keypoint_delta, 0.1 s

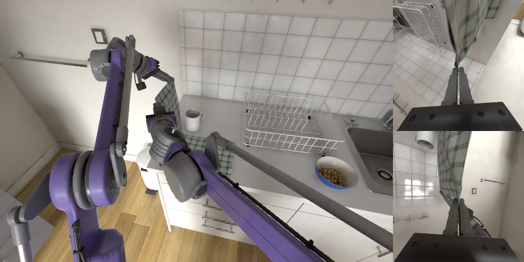R -132 381 521, -27 22 94, -96 -1 -27, 3. L -108 387 710, 57 65 50, -81 56 18, 3. Camera 707, 0 69 72, 100 0 0

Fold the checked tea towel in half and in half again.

R483490505488498498497499499 L468501506519487497521476496
